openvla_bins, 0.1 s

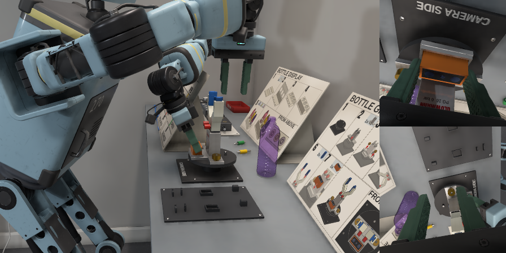R 103 -88 822, -5 93 36, -99 0 -13, 36. L 17 52 1041, 42 85 31, -12 -28 95, 55. Base. Camera 425, 3 -96 -28

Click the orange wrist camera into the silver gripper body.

128 128 128 128 128 128 83 127 128 128 128 128 128 163 128 128 128
